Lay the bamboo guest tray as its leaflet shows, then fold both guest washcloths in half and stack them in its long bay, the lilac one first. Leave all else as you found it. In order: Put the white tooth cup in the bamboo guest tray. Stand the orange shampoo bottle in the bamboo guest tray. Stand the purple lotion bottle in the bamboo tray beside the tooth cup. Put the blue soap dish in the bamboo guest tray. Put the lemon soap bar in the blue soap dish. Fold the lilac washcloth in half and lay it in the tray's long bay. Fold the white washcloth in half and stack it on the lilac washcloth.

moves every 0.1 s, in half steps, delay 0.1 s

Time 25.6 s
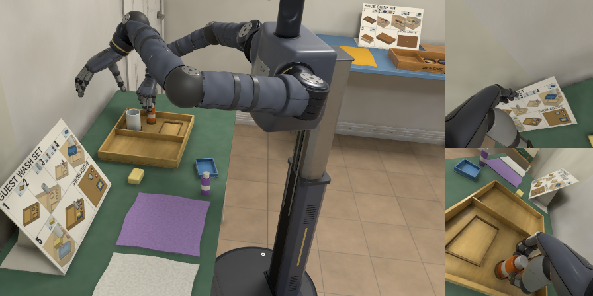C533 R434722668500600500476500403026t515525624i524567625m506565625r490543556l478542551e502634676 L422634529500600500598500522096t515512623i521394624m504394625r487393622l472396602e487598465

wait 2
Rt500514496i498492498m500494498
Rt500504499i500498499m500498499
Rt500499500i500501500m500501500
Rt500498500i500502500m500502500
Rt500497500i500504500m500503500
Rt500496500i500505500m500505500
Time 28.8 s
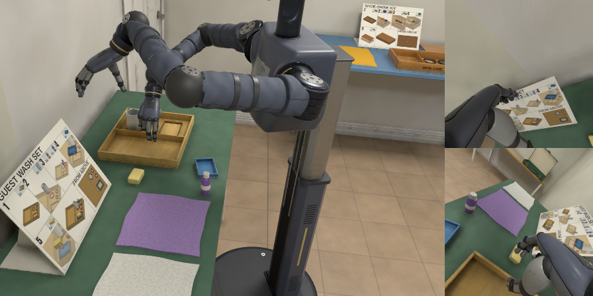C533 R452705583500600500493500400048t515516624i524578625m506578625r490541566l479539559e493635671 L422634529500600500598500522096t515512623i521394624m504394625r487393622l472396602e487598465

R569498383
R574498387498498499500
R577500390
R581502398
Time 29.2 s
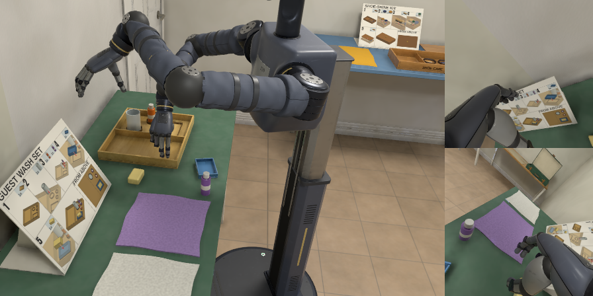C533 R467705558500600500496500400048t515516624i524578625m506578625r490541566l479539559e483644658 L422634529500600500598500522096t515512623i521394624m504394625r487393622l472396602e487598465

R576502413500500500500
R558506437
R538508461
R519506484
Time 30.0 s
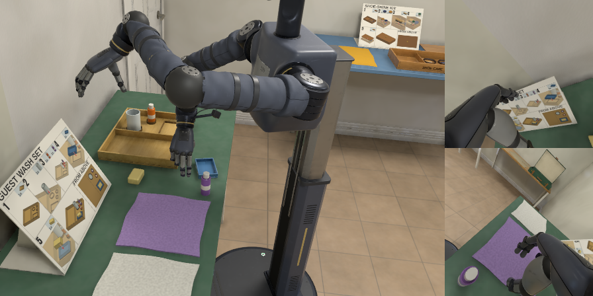C533 R485706537500600500496500400048t515516624i524578625m506578625r490541566l479539559e478658640 L422634529500600500598500522096t515512623i521394624m504394625r487393622l472396602e487598465

B490500487
B476501470
L509494508 B466501455
B466502454
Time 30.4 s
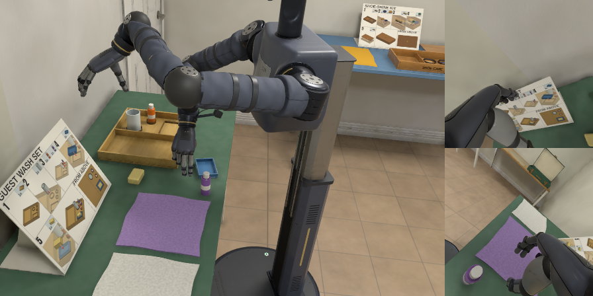C533 R487707540501600500492500400048t515516624i524578625m506578625r490541566l479539559e486658645 L424635534501600500598499519096t515512623i521394624m504394625r487393622l472396602e489598469

L514492509 B474501465
R498500499 L497502497
L482510485
hold
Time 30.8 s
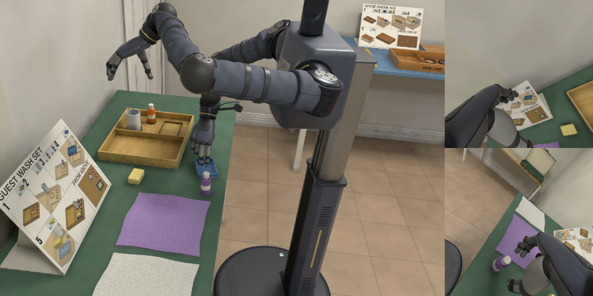C533 R501705552499600499482499402048t515516624i524578625m506578625r490541566l479539559e507658655 L438632554499600499600501508096t515512623i521394624m504394625r487393622l472396602e491598480

hold
hold
hold
hold
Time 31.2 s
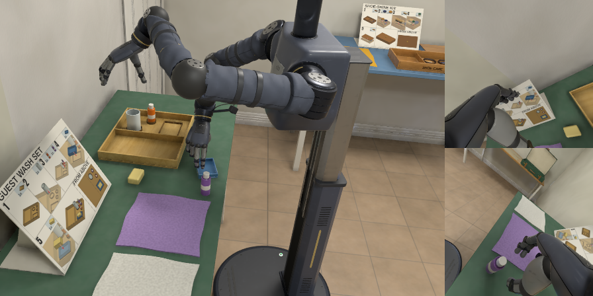C533 R498706550500600500482500402048t515516624i524578625m506578625r490541566l479539559e506658654 L434634550500600500600500509096t515512623i521394624m504394625r487393622l472396602e491598479

R495502496
hold
L497502497
R506500500
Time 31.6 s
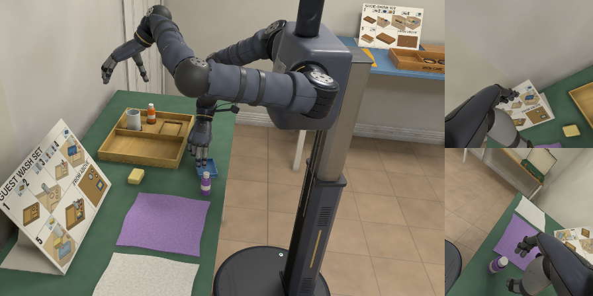C533 R498706550500600500482500402048t515516624i524578625m506578625r490541566l479539559e506658654 L435634551500600500600500509096t515512623i521394624m504394625r487393622l472396602e491598479

R512508492500498500500
R515516482500496500500
R514522480 L498500499
R510522485500498500500
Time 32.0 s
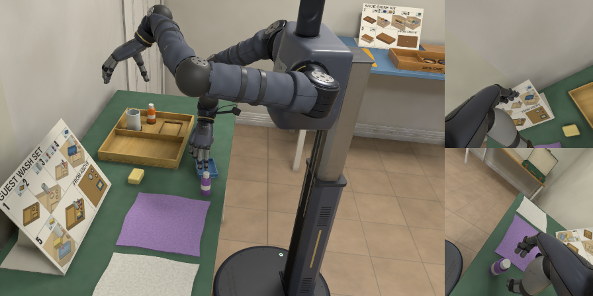C533 R500708548500600500484500401048t515516624i524578625m506578625r490541566l479539559e505660652 L435633551500600500600500509096t515512623i521394624m504394625r487393622l472396602e491598479

R505512494
hold
hold
hold
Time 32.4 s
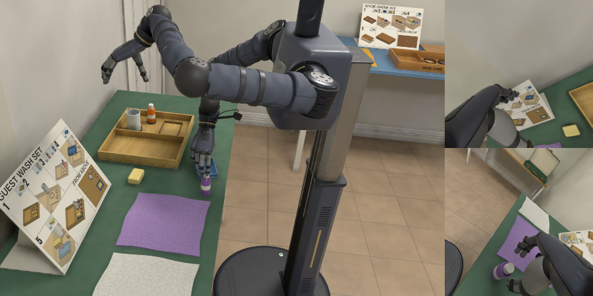C533 R501711546500600500485500401048t515516624i524578625m506578625r490541566l479539559e506662650 L435633551500600500600500509096t515512623i521394624m504394625r487393622l472396602e491598479

R498518499
R498534499500498500500
R500544500
R500546500
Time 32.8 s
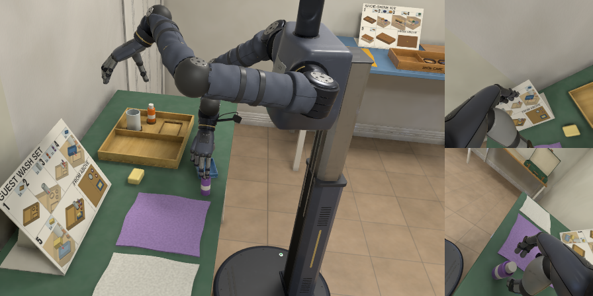C533 R501715546500600500485500401048t515516624i524578625m506578625r490541566l479539559e507663650 L435633551500600500600500509096t515512623i521394624m504394625r487393622l472396602e491598479

R502544501
R502536501
R500520500
R500508500
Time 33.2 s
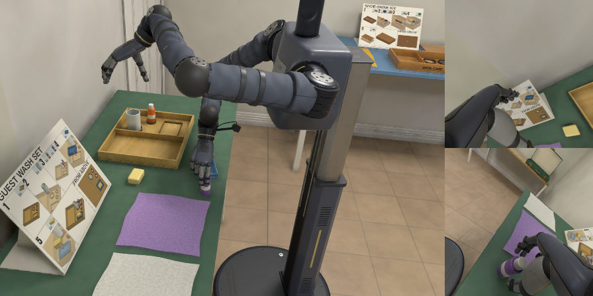C533 R501724547500600500486500401048t515516624i524578625m506578625r490541566l479539559e509666650 L435633551500600500600500509096t515512623i521394624m504394625r487393622l472396602e491598479

hold
Rt500504500i500496500m500496500
R500498500t500505500i500495500m500495500
Rt500505500i500495500m500495500
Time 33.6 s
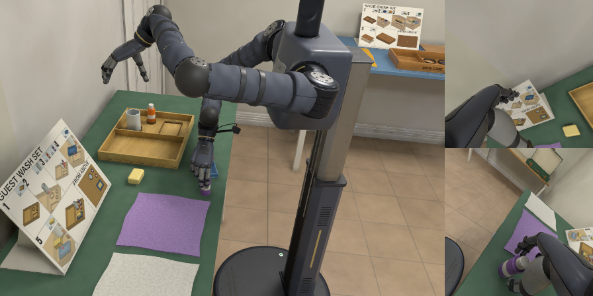C533 R501725547500600500486500401046t515516624i524578625m506578625r490541566l479539559e510667650 L435633551500600500600500509096t515512623i521394624m504394625r487393622l472396602e491598479

Rt500505500i500495500m500495500
Rt500504500i500495500m500495500
Rt500504500i500495500m500495500
Rt500504500i500495500m500495500
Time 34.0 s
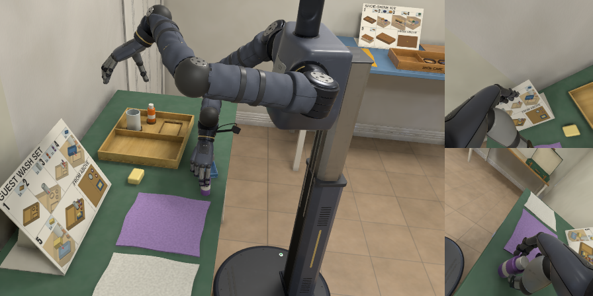C533 R501725546500600500486500401033t515523625i524571625m506571625r490541566l479539559e510667650 L435633551500600500600500509096t515512623i521394624m504394625r487393622l472396602e491598479

Rt500505500i500495500m500495500
Rt500502500i499500500m500499500
Rt501509498i499497499m500497498r500500498l500500499
Rt502517495i499493498m500493497r500500497l500500497
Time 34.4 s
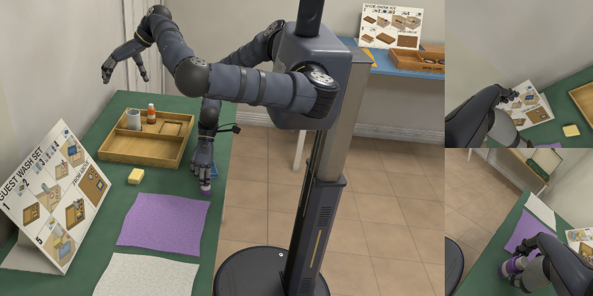C533 R501725546500600500486500401029t515524625i524567626m506567626r490541566l479539559e510667650 L435633551500600500600500509096t515512623i521394624m504394625r487393622l472396602e491598479

Rt502521494i499490497m499490496
Rt501519494r500500497l501500497
Rt501519494i498489497m500489496r500500497
Rr500500497l501501498
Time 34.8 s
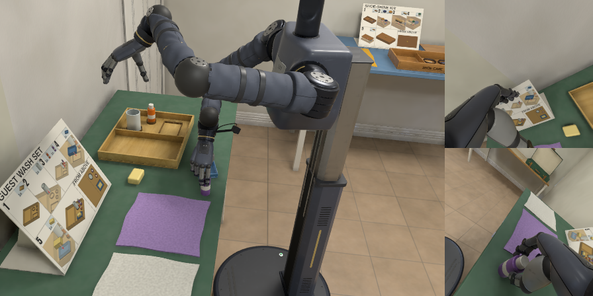C533 R501725547500600500486500401026t515526624i524567625m506567625r490540563l479539556e510667650 L435633551500600500600500509096t515512623i521394624m504394625r487393622l472396602e491598479

Rr500500497l500500498
hold
R500496500r500501497l500500498
R500484500
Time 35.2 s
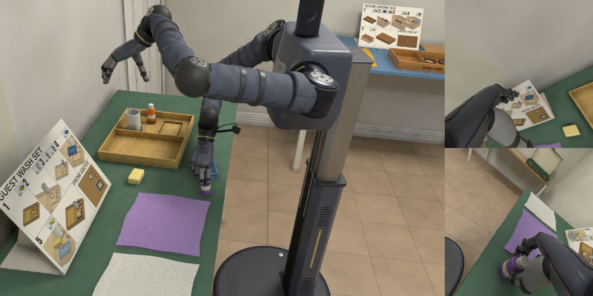C533 R501725547500600500486500401026t515526624i524567625m507567625r490540560l479539554e510667650 L435633551500600500600500509096t515512623i521394624m504394625r487393622l472396602e491598479

R498468506502502501500
R490460528502512501500r499501498l500501499
R481460554500520500500
R468464585498530499500
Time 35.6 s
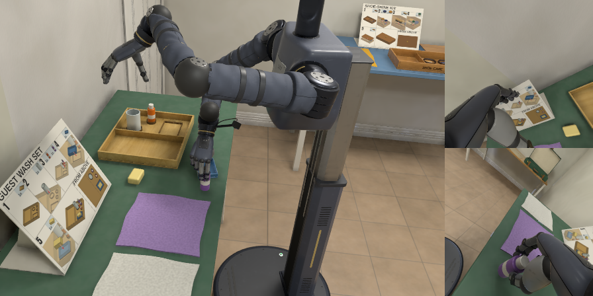C533 R500719549500600500482500402026t515526624i524567625m507567625r490541557l479540552e510665652 L435633551500600500600500509096t515512623i521394624m504394625r487393622l472396602e491598479

R457466607500540500500r500501499l500501499
R450472615500544500500
R446476614500544500500e551436577
R442480613500546500500e547432566
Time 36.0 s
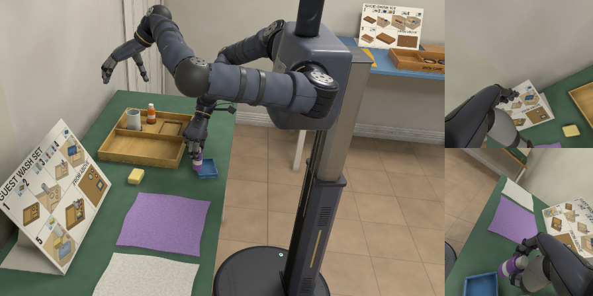C533 R491712571500600500456500410026t515526624i524567625m507567625r490542556l478541551e520655670 L435633551500600500600500509096t515512623i521394624m504394625r487393622l472396602e491598479

R437482612502546501500e547440553
R434488612503546500500
R433490611500546500500
R431492610500546500500
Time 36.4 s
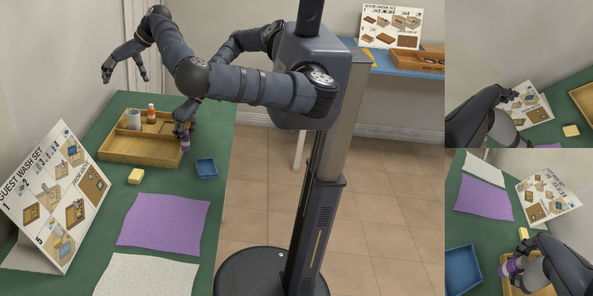C533 R477708595500600500428500431026t515526624i524567625m507567625r490543556l478542551e530641682 L435633551500600500600500509096t515512623i521394624m504394625r487393622l472396602e491598479

R430494608500546500500
R425494604502546501500
R422496605502546501500
R421500603502546501500
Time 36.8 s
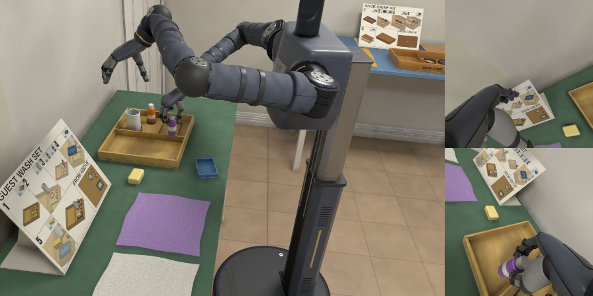C533 R462707619500600500408500460026t515526624i524567625m507567625r490543556l478542551e535634687 L435633551500600500600500509096t515512623i521394624m504394625r487393622l472396602e491598479

R421502603502546501500
R419506599500546500500
R416508597500546500500e467518483
R413512594503546500500e455524475
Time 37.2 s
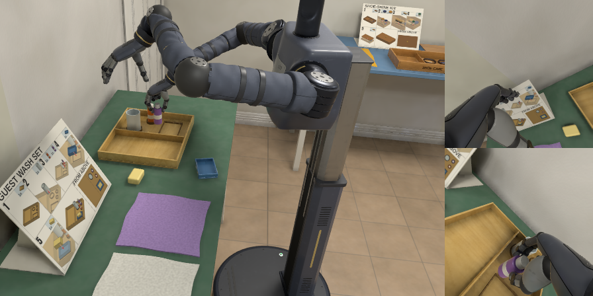C533 R444707642500600500400500494026t515526624i524567625m507567625r490543556l478542551e533635686 L435633551500600500600500509096t515512623i521394624m504394625r487393622l472396602e491598479

R411518590503546500500
R415526583502542501500
R421532572502538501500
R442534550502528501500
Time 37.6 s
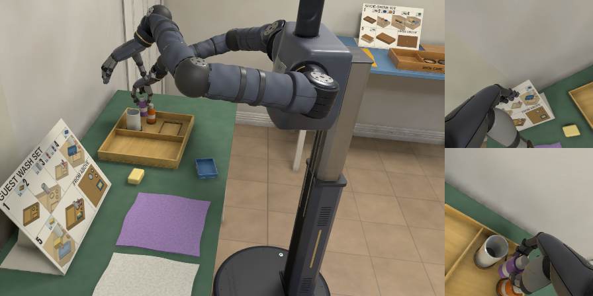C533 R425711662501600500404501528026t515526624i524567625m507567625r490543556l478542551e523641679 L435633551500600500600500509096t515512623i521394624m504394625r487393622l472396602e491598479

R467534527502516501500
R485520511
hold
hold
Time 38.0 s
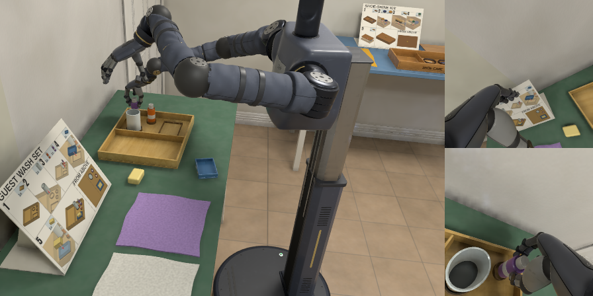C533 R416718670501600500409501542026t515526624i524567625m507567625r490543556l478542551e515647672 L435634551500600500600500509096t515512623i521394624m504394625r487393622l472396602e491598479

R503500497503500500500
R501500498
hold
hold
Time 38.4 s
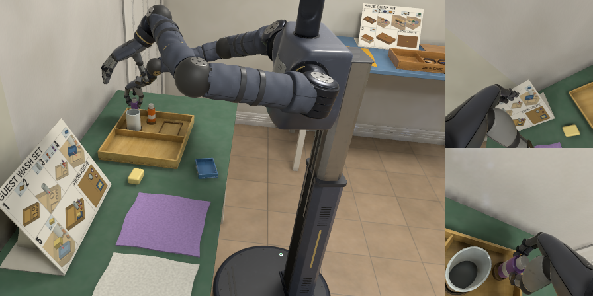C533 R416718670500600501409500542026t515526624i524567625m507567625r490543556l478542551e515647672 L435633551500600500600500509096t515512623i521394624m504394625r487393622l472396602e491598479

R500504497
R498508496
R498510496
R498510499
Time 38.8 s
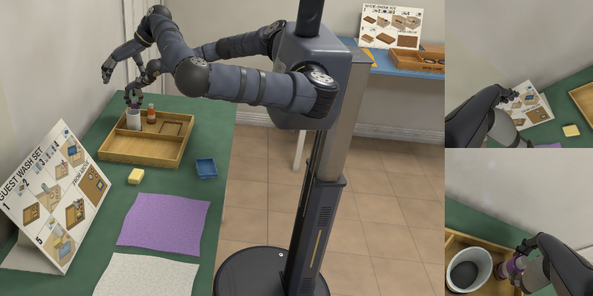C533 R416719669500600501409500541026t515526624i524567625m507567625r490543556l478542551e515647671 L435633551500600500600500509096t515512623i521394624m504394625r487393622l472396602e491598479

R500510500
R501510498
R501510498
R500510500
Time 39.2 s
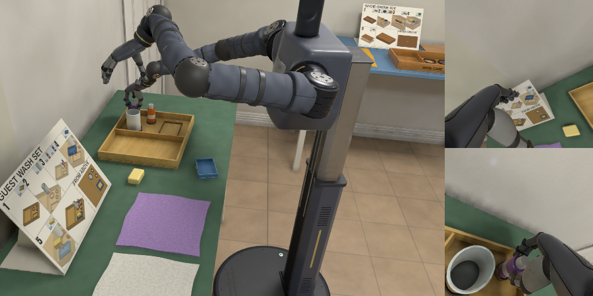C533 R416721669501600501409500541026t515526624i524567625m507567625r490543556l478542551e515649670 L435633551500600500600500509096t515512623i521394624m504394625r487393622l472396602e491598479

R500508500
R500504500
hold
hold
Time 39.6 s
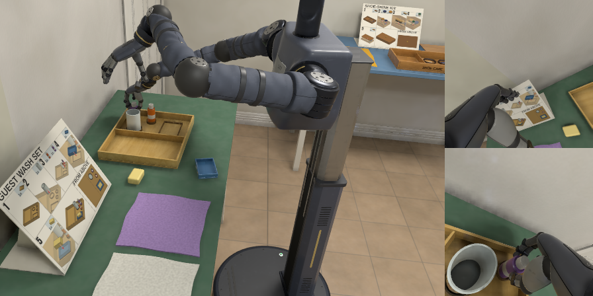C533 R416723669500600501409500541026t515526624i524567625m507567625r490543556l478542551e514649670 L435633551500600500600500509096t515512623i521394624m504394625r487393622l472396602e491598479

Rt502513497i499493498m499493498
Rt500503500i500498500m500498500
Rt500499500i500501500m500501500
Rt500498500i500503500m501503500
Rt500497500i500504500m500504500
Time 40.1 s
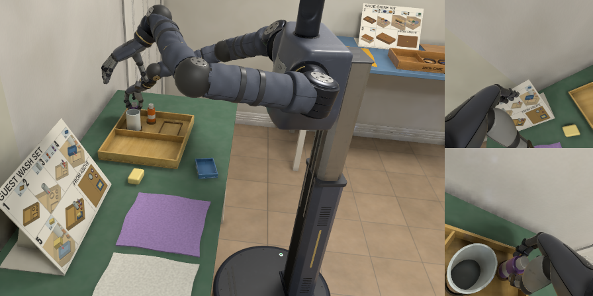C533 R416723669500600501409500541029t514524624i524568625m506568625r490543556l478542551e514649670 L435633551500600500600500509096t515512623i521394624m504394625r487393622l472396602e491598479

Rt500495500i500506500m500506500r500500501l500500501
Rt500495500i500505500m500506500r500500503l500499504
Rt501497500m500504500r500499504l501497504
Rr500498507l500499504
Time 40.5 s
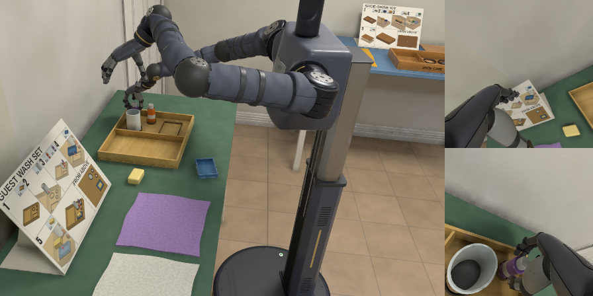C533 R416723669501600501409500541040t514519624i524574625m507575625r490542558l478541553e514649670 L435633551500600500600500509096t515512623i521394624m504394625r487393622l472396602e491598479

Rr500499504l500500503
R500494500r500501503l500500503
R500474500r500500502
R500454500r500499503
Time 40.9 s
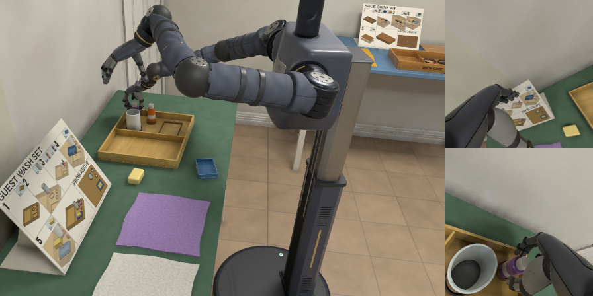C533 R416722669501600501409500541042t515518624i524575625m507576625r490541563l478540557e514649670 L435633551500600500600500509096t515512623i521394624m504394625r487393622l472396602e491598479

R500444500l501500502
R504444495499498502500
R516454487500490500500
R531468476498478499500e527472530
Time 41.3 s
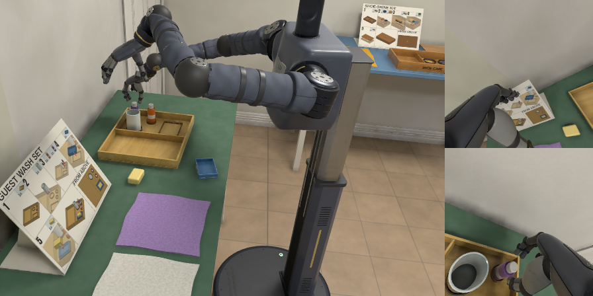C533 R417710668500600501408499540042t515518624i524575625m507576625r490540566l479539559e516645673 L435633551500600500600500509096t515512623i521394624m504394625r487393622l472396602e491598479

R548478459498464499500e540468536
R562484445500454500500e549468538
R573492436500448500500
R574496431498446499500
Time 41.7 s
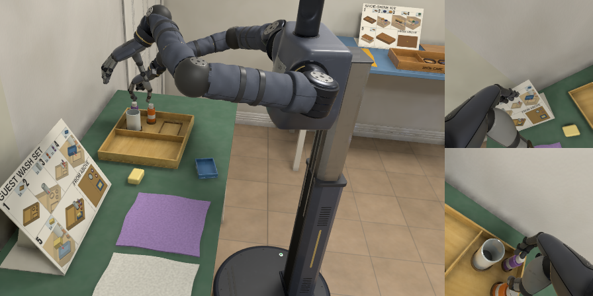C533 R428706659500600501401499512042t515518624i524575625m507576625r490540566l479539559e524639681 L435634551500600500600500509096t515512623i521394624m504394625r487393622l472396602e491598479

R574502431498446499500
R575506430498444499500
R575510427498444499500
R575510427498446499500
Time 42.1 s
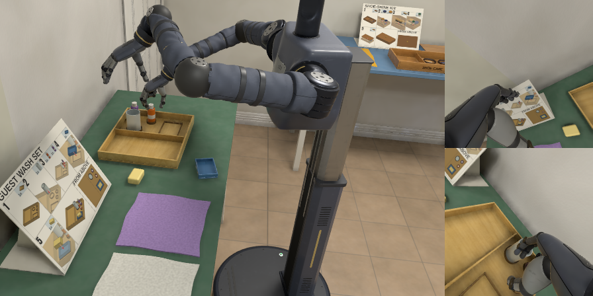C533 R444706644499600501404500471042t515518624i524575625m507576625r490540566l479539559e533633686 L435633551500600500600500509096t515512623i521394624m504394625r487393622l472396602e491598479

R575514427498446499500
R574516424498444499500
R574518424498444499500
R574518424498444499500
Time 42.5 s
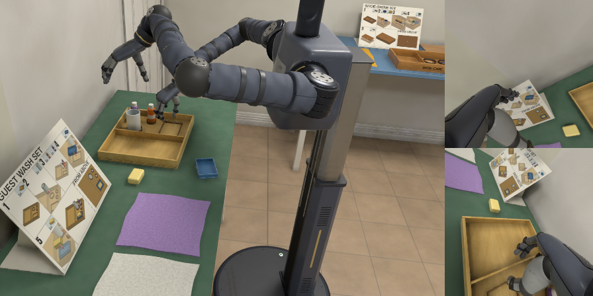C533 R460709628500600501424500435042t515518624i524575625m507576625r490540566l479539559e537631688 L435633551500600500600500509096t515512623i521394624m504394625r487393622l472396602e491598479

R576522423498446499500
R574524421498446499500
R575526420498446499500
R575526420498446499500
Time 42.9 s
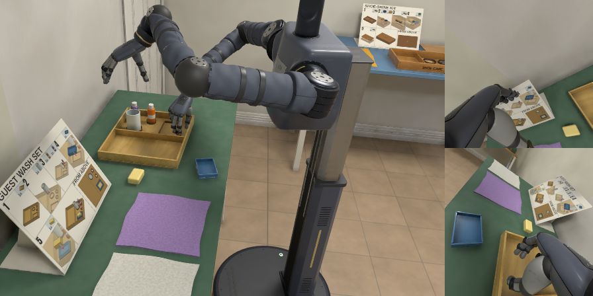C533 R477714611500600500457500410042t515518624i524575625m507576625r490540566l479539559e536634687 L435633551500600500600500509096t515512623i521394624m504394625r487393622l472396602e491598479

R577528418500444500500e468538476
R574532418500446500500
R570532420500448500500
R563530428500454497500
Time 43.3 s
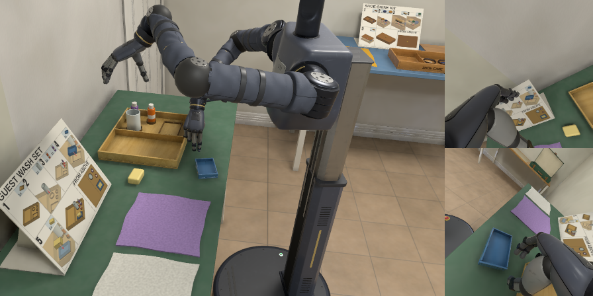C533 R493721593499600500496500400042t515518624i524575625m507576625r490540566l479539559e529642682 L435633551500600500600500509096t515512623i521394624m504394625r487393622l472396602e491598479

R546524445500468497500
R531518466500480500500
R516508484500490500500
hold
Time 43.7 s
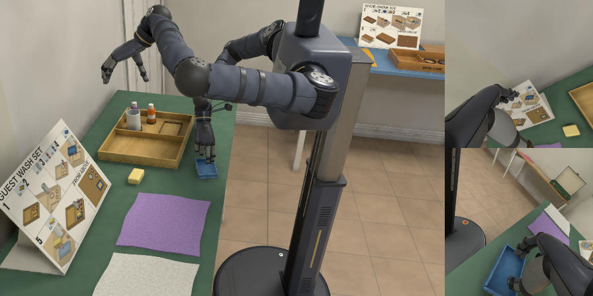C533 R503725582500600500519500402042t515518624i524575625m507576625r490540566l479539559e524651675 L435633551500600500600500509096t515512623i521394624m504394625r487393622l472396602e491598479

hold
hold
Rt500499500i500502500
Rt500491501i500513500m500505500r500500502
Rt497472499i499527497m499517499r499504520l501498508
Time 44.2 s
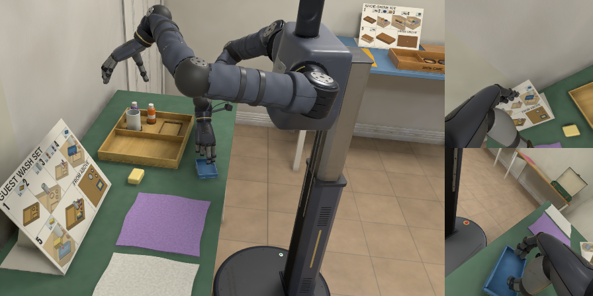C533 R503725582500600500519500402043t515518624i524576625m507576625r490540566l479539559e524652674 L435633551500600500600500509096t515512623i521394624m504394625r487393622l472396602e491598479

Rt500456489i498542488m499536493r497531544l498510533
Rt499459484i497538485m498543487r496572541l493547544
Rt499473484i498524487m498536484r498584516l489582517
Rt501488490i499513491r501559494l492574490
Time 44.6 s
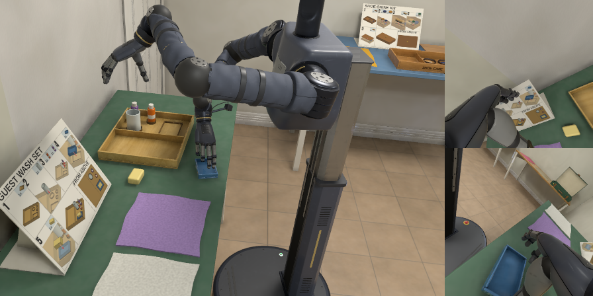C533 R503725582501600500519500402096t514472614i522621613m505617617r486589616l474565604e524652674 L435633551500600500600500509096t515512623i521394624m504394625r487393622l472396602e491598479

R500500500t501495494
Rr501507495l500511489
R500508500t501504504i500494505m500494505r500495505l503496504
R499528502t501511510i500490508m500491508r500492507l502497504
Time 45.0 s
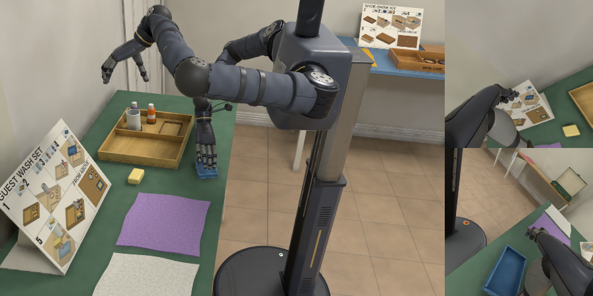C533 R503726582500600500519500402096t515464606i521629607m504630608r488629605l469623586e524652674 L435633551500600500600500509096t515512623i521394624m504394625r487393622l472396602e491598479

R499544502499500502500t500505505i500499501m500499500r500496504
R499550502t500499500i500498502m500497502r500498502l501497503
R500544500t499500500i500496503m500495504r500496503
R500524500t500502501i500495504m500496504
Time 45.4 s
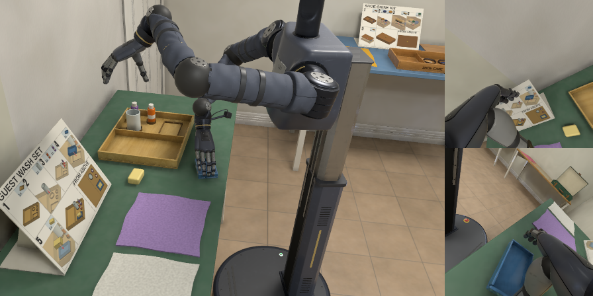C533 R502735583500600500519500402096t515469612i521624612m504624613r488623611l472617592e524655673 L435633551500600500600500509096t515512623i521394624m504394625r487393622l472396602e491598479

R500506500t500504502i500495503m500496503l500499501
Rt500504502
Ri500496503m500495503r500496503l500495504
Rm500496503
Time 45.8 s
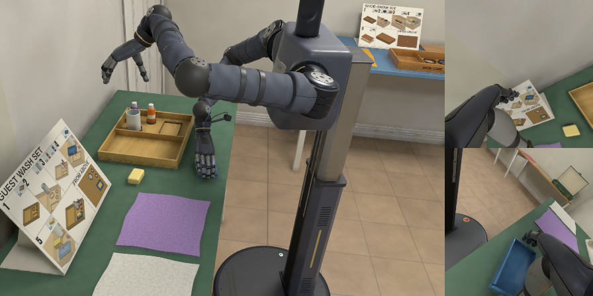C533 R502737583500600500519500402096t515474615i521618616m504619617r488619614l472615594e524656672 L435633551500600500600500509096t515512623i521394624m504394625r487393622l472396602e491598479

Rt500502502i500497503m500496503r500495503l500495504
Rt500503502i500495503m500496503r500495503l500495503
Rt500504502i500494503m500495503r499495503l500495503
Rt500505503i500494504m500495503r499496503l500496503
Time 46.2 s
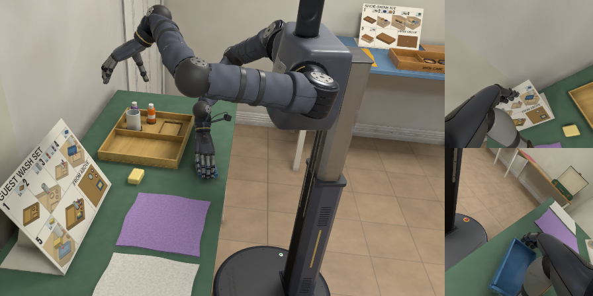C533 R502737583500600500519500402096t515478617i521613620m504613622r488612618l472608600e524656672 L435633551500600500600500509096t515512623i521394624m504394625r487393622l472396602e491598479

Rt500504503i500496503m500495503r500495503l500496503
Ri500501499m500495502r500495502l500497502
Rt500506503i500500499m500495501r500494501l500497502
Rt500506503i500501499m500495501r500499500
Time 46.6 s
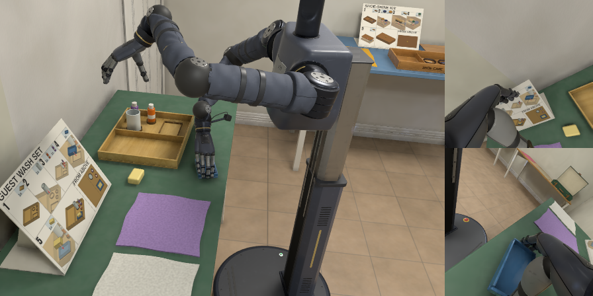C533 R502737582500600499519499402096t515482620i521610622m504607625r487607621l472603603e524656672 L435633551500600500600500509096t515512623i521394624m504394625r487393622l472396602e491598479

Ri500497501m499500500l500498501
Rt500511502i500491503m500498500r500498501
Rt501519504i500487504m500496501r500496501
Rt501522504i500486504m500494501
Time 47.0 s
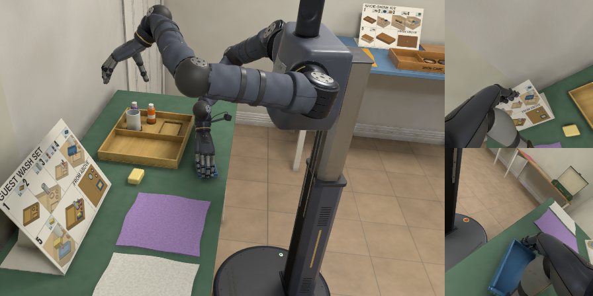C533 R502736582500600499519500402096t515484621i521609623m504606625r487606622l472601604e524656672 L435633551500600500600500509096t515512623i521394624m504394625r487393622l472396602e491598479

hold
Rt500520504
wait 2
R499484504503502500500
R494464510
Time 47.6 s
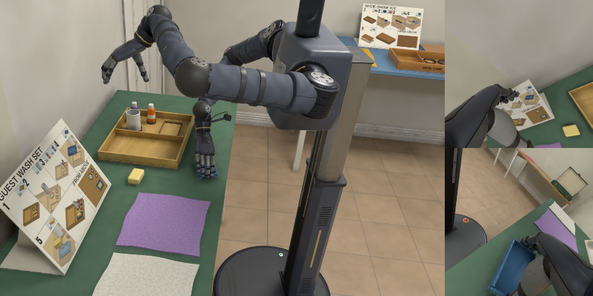C533 R502736582500600499519499402096t515485621i521608623m504606625r487606622l472601604e524656672 L435633551500600500600500509096t515512623i521394624m504394625r487393622l472396602e491598479

R480446533500506500500
R464440558500512500500
R450444584500514500500
R442454600500516500500
